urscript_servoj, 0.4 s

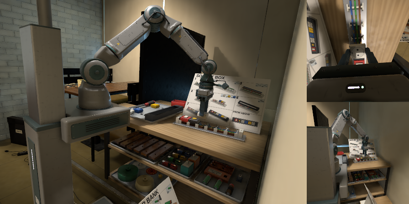R joints 20 42 -32 99 29 47 14, 444 -364 89, 0 0 -100, -99 -17 0, 48. Torso joints 597. Base. Camera -367 -729 323, 74 64 -22, 66 -75 5
servoj([0.3568, 0.7414, -0.5631, 1.7286, 0.5113, 0.8287, 0.2405])
rq_move(143)
set_torso([0.597])
set_base([0.000, 0.000, 0.0000])

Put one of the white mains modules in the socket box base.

servoj([0.3717, 0.7662, -0.5542, 1.7229, 0.5263, 0.8104, 0.2409])
rq_move(167)
set_base([0.000, 0.000, 0.0001])
